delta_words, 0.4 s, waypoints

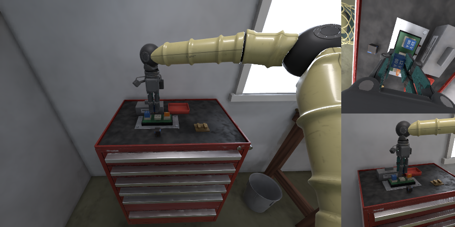R -80 304 558, 0 100 -1, -6 1 100, 27. Camera 416, 0 53 85, 100 0 0

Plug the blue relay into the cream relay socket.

R right 10 down 29 away 21 cw 2 close 27
